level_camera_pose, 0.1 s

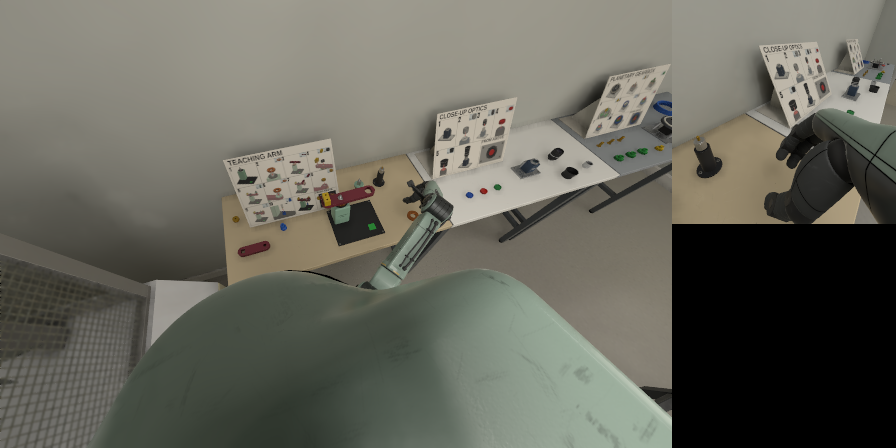R 308 731 553, -32 85 42, 78 -2 63, 46, tips 19 24 149, 31 89 150, 8 88 150, -13 49 80. Base. Head -34 60. Camera 873, 0 87 50, 100 0 0
R577683388468585542578498563046t500500500i500500500m500500500r500500500 B500500500 E500500

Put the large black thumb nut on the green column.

R586685390476592531575497566046 E501500
